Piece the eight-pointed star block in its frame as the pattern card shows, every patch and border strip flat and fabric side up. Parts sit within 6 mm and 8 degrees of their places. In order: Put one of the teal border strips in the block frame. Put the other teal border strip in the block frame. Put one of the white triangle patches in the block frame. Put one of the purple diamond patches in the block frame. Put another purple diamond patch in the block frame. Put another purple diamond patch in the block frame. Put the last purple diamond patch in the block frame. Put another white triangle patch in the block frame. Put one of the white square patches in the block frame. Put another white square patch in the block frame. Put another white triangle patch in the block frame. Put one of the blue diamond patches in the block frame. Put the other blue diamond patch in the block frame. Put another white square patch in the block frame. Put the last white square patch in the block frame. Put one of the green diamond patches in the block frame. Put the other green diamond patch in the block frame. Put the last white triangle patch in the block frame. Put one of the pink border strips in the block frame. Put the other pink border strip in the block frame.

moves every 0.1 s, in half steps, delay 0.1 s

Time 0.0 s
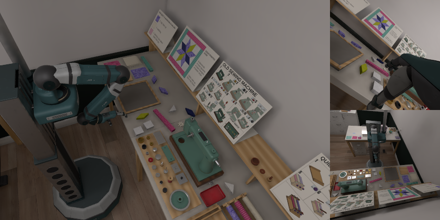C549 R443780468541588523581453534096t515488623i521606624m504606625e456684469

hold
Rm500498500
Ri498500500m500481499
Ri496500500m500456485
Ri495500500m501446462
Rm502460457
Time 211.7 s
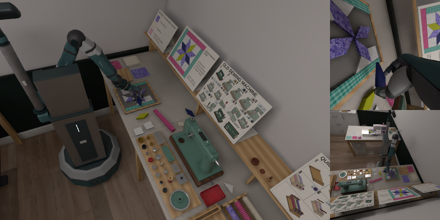C549 R471787528531586460579500561022t515521625i516573625m506544568e385666528

B541500501
B533500501
B525500500
B516500500
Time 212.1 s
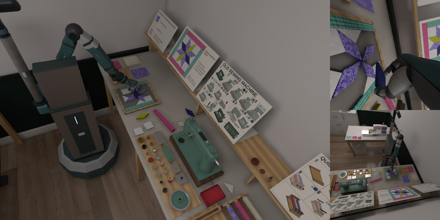C549 R464787543531586460579500561022t515521625i516573625m506544568e379666542

B508500500
hold
hold
hold
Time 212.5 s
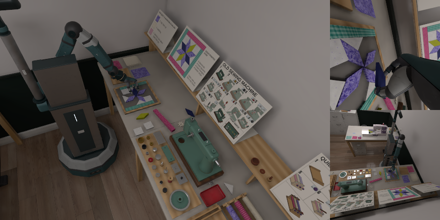C549 R463787546531586460579500561022t515521625i516573625m506544568e379666544

Rt501504499i500496500
hold
hold
B500500498
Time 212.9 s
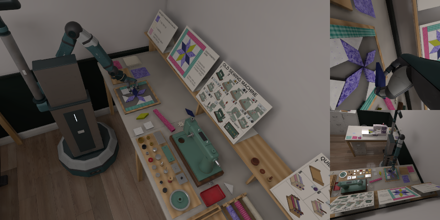C549 R463787546531586460579500561022t515521625i515574625m506544568e379666544

B500500490
B500500481
B500500480
hold
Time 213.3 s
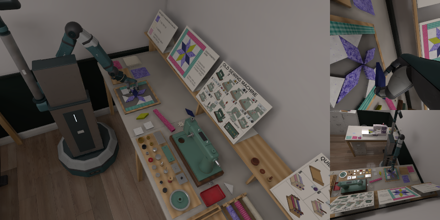C549 R464787542529586459581500559022t516521624i515574625m506544568e379666542

hold
hold
hold
R501508502503504503500 B500500500
R503516503509508505500
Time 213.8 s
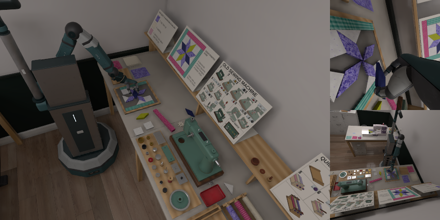C549 R464787541529586459582500558022t516521624i515574625m506544568e380666542

R506528504514514507500
R506536504517518510500
R506540504517518510500
R506540504514514507500
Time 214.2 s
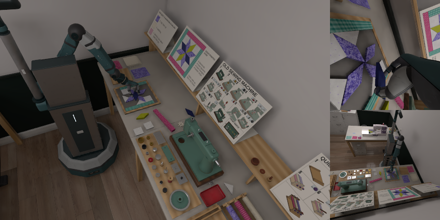C549 R465794542519592465588500548022t516521624i515574625m506544568e386670542

R503534503508508503500
R501524502
R500512500500500500500
hold
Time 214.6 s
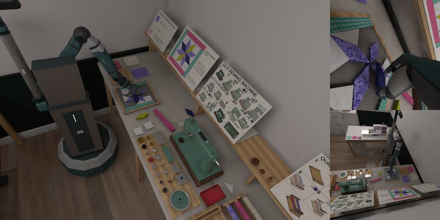C549 R465800542515594469590500544022t516521624i515574625m506544568e390673542

hold
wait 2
R500502500
R500506500
R502508499
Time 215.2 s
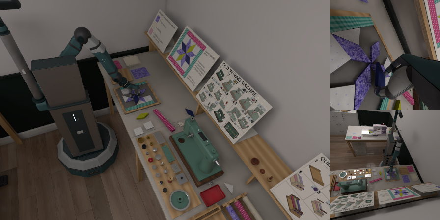C549 R465801542515594469590500544022t516521624i515574625m506544568e391673542

R502508499
R499506498
R497504499
R497504499
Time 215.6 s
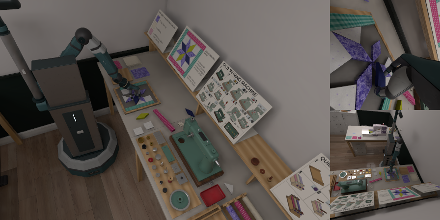C549 R465802542515594469590500544022t516521624i515574625m506544568e392674542

hold
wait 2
R502500499
R504498498500502500500
hold
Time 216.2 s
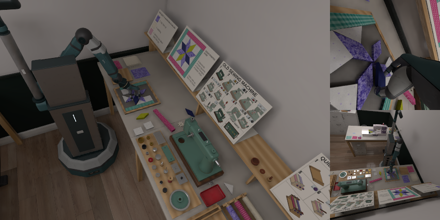C549 R465803542515594468590500544022t516521624i515574625m506544568e392674542

hold
R500500500500500500500
hold
Rt499503500i500497500
Rt500501500i500499500
Rt500499500i500501500
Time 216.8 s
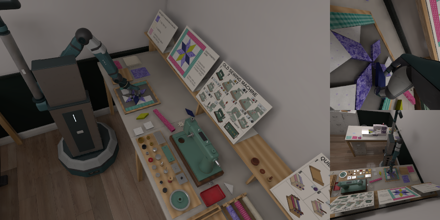C549 R466803542515594469590500543023t515521625i515574626m506544568e392674542

Rt500497500i500503500
Rt500496500i500504500
hold
Ri500501500m500500503
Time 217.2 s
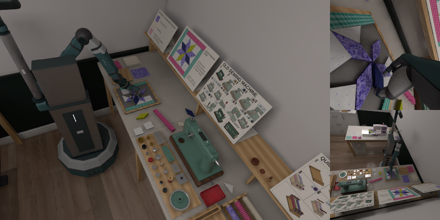C549 R466803542515594469590500543028t515518625i515577626m506544568e392674542

Rm500500504
Rm500500504
Rm500500503
hold
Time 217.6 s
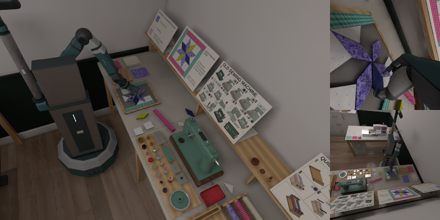C549 R466803542515594469590500543029t515516625i515578626m506543573e392674542

hold
R498482501
R498462505500498500500
R503454531497490499500
R507460560497482497500t500496500i500504500
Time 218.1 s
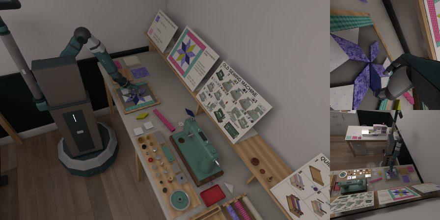C549 R465798543516594469590500544029t515516625i515578626m506543574e387671543

R511474585495474498500
R511484600494472496500i500503500
R510490607496470495500
R507490610496470495500
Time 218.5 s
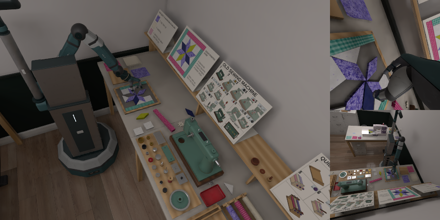C549 R468792560524592469580500560034t515513625i515581626m506543574e386670550

R506492609496470495500
R506492607495472493500
R505492605495472493500
R506492607495472493500
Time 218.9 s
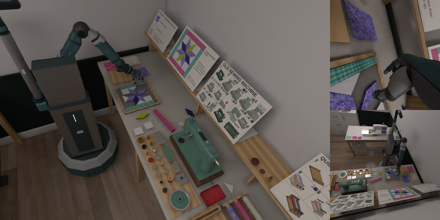C549 R470791582534590471566500575034t515513625i515581626m506543574e386672557

R507494604498474495500
R505496596498478495500
R504494575498484496500
R501494552498488496500
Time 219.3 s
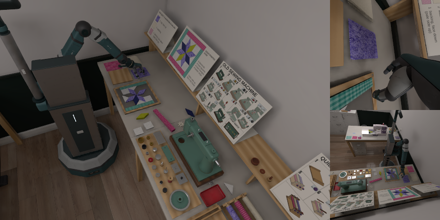C549 R472789602542587474552500585034t515513625i515581626m506543574e387674564

R500498529
hold
hold
R498500501500500500500
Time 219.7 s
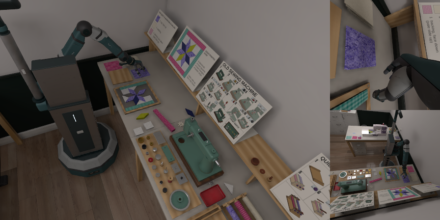C549 R473789606544587476549500587034t515513625i515581626m506543574e387675566

hold
B496500500
B488500501
B479500502
B471500502
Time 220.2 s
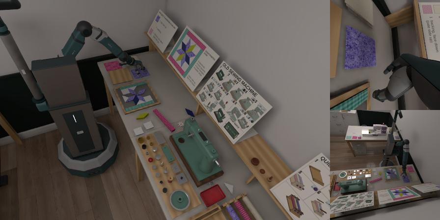C549 R474789604544587476548500588034t515513625i515581626m506543574e389675562

B464500503
B456500503
B449500504
B443500505
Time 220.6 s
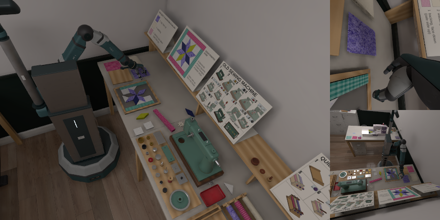C549 R479789590544587476548500588034t515513625i515581626m506543574e395675546

B438500506
B433500506
B429500505
B427499506
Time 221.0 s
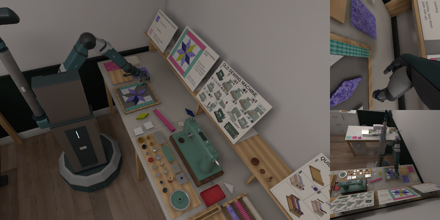C549 R487789567544587477546500589034t515513625i515581626m506543574e404675521

B426499506
B426500505
B427500504
B429500506
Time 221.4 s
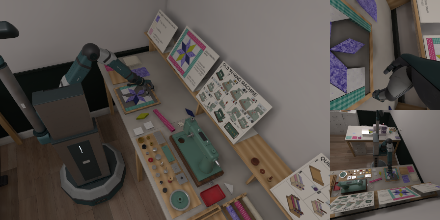C549 R498789540544587477545500589034t515513625i515581626m506543574e416675493

B431499506
B434500505
B439500504
B445500504
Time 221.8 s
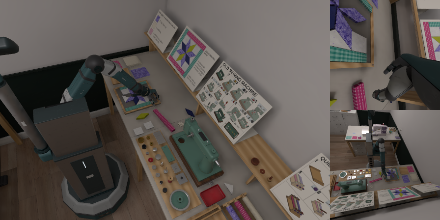C549 R508789516545587478544500590034t515513625i515581626m506543574e426675469

B452500505
B459500503
B467500503
B474500502
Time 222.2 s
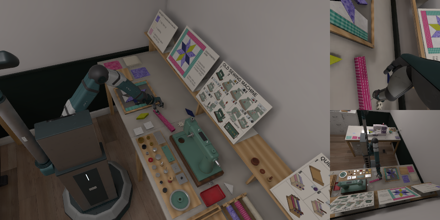C549 R515789500545587479543500590034t515513625i515581626m506543574e433675453

B483500501
B491500500
hold
hold
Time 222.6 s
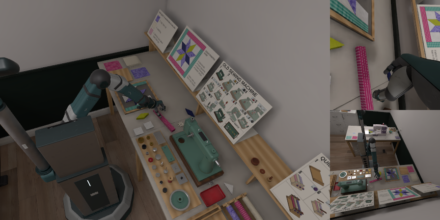C549 R517789495545587479542500591034t515513625i515581626m506543574e435675449

hold
R513504505
R532508512
R554512522500502500500
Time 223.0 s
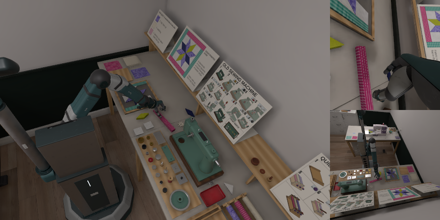C549 R519789496545587479542500591034t515513625i515581626m506543574e437677450

R569514528
R576516530500504500500
R578518529
R579520531
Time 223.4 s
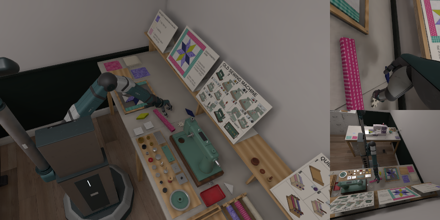C549 R534792501544587478544501590034t515513625i515581626m506543574e446686453

R580520532502502499500
R581520534502502499500
R581520534502502499500
R582518536
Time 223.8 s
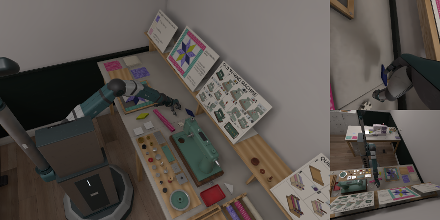C549 R551797508543587477546501589034t515513625i515581626m506543574e455701458

R582516536
R579518535501500497500
R569520533
R545524522502500499500
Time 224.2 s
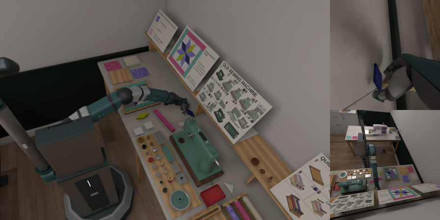C549 R567800515543587476547501588034t515513625i515581626m506543574e462724461

R525524511
R511516504501500497500
R503508503
R501506502
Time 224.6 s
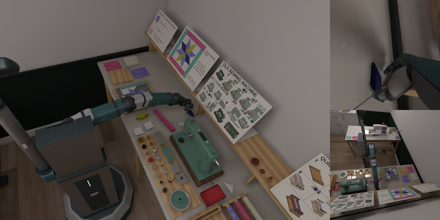C549 R572804517543587477547500588034t515513625i515581626m506544574e464733461

R498508501
R500510500
R500508500
R500508500
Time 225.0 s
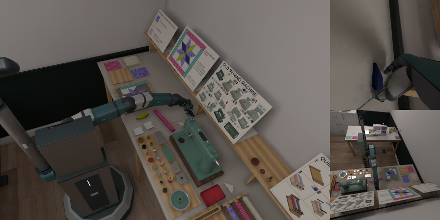C549 R572806517544587477547500588034t515513625i515581626m506543574e464734462

R500504500
hold
hold
hold
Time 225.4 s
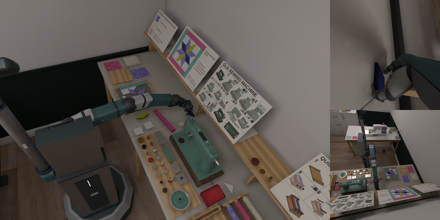C549 R572807517544587477547500588034t515513625i515581626m506544574e464735462

R500502500
R498502501t500506500i500495500
hold
Ri500495500
R500500500t500504500i500494500
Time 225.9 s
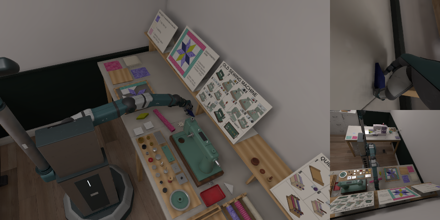C549 R572807517544587477547500588027t515518625i515577626m506543574e464735462

Rt500504500i500494500
Rt500504500i500494500
Rt500502499i500497499
Rt501504499i501495499m500500498
Ri501496499m500500497
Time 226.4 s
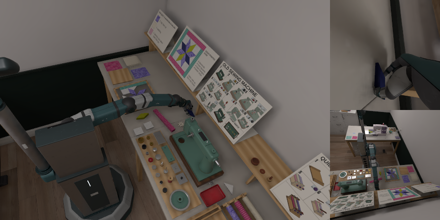C549 R572808517544587477547500588023t515519624i515572625m507544573e464735462

Rt500506499i500495499m500500497
Rm500500497
hold
R497500499501502502500
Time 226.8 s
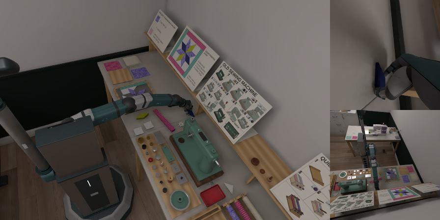C549 R572808517544587477547500588023t515520624i515572625m507544569e464735462

R497500497502504504500
R494498496503506507500
R491498495504508509500
R491498495506510508500
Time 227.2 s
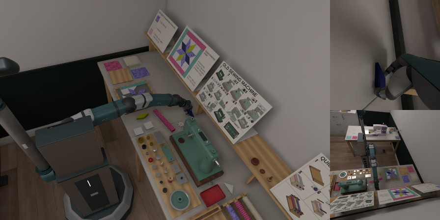C549 R570807516539589477550500586023t514520624i515572625m507544569e464734461

R489498496506510508500
R489500496506510508500
R491498495506510508500
R491500495506510508500
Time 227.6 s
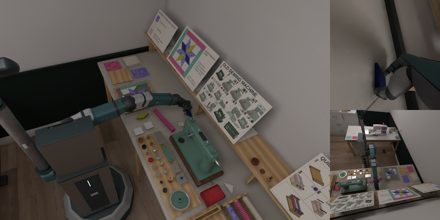C549 R568807515532592478557500582023t514520624i515572625m507544569e464731461

R491500495506510508500
R491500495506512508500
R491498495506512508500
R492498497506510508500
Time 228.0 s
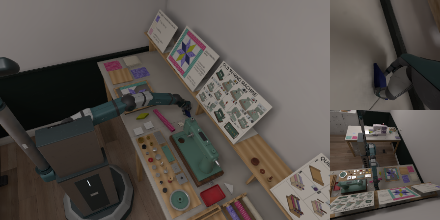C549 R566807514525595480563500578023t514520624i515572625m507544569e464729461

R492500497506510508500
R492500497506510508500
R492500497505510507500
R494500496504508505500
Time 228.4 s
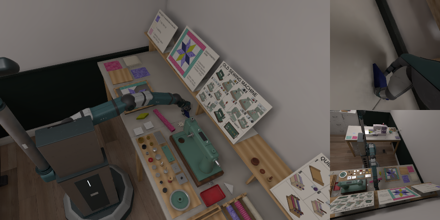C549 R564807514518597482569500573023t514520624i514572625m507544569e463728460

R495500498503506503500
hold
hold
hold
R500496500
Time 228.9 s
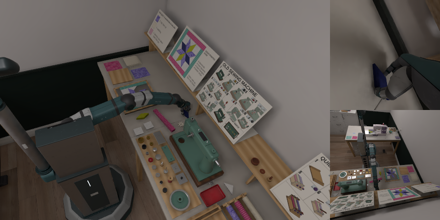C549 R564807514517597484570500571023t514520624i514572625m507544569e463727460

R498494501
R497492499
R497490499
R493480499
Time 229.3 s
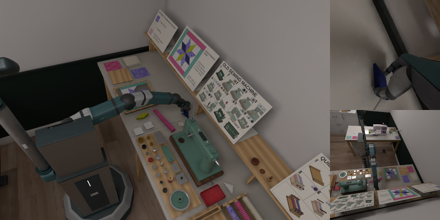C549 R563806514517597484570500571023t514520624i514572625m507544569e463725460

R483468497
R462460484
R443462470
R432468460
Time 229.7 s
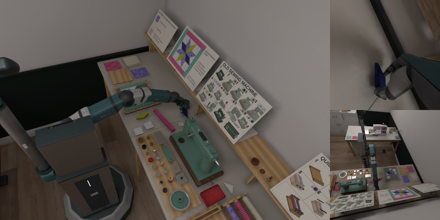C549 R558800511517597484570500571023t514520624i514572625m507544569e459710458

R428476455
R427482449
R427482445498502501500
R433484442
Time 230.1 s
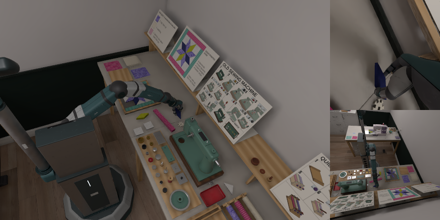C549 R543795502518597484570499571023t514520624i514572625m507544569e451691453

R437486441498504501500
R439488435
R440488433498504501500
R443488431498506501500
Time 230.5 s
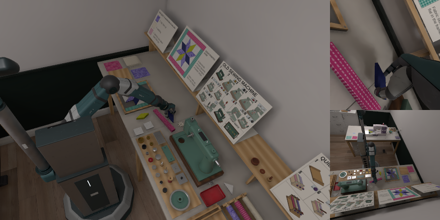C549 R530792489518597483572499569023t514520624i514572625m507544569e442680446

R449490429498506501500
R455490424498508501500
R464492418498510501500
R480492410498514501500
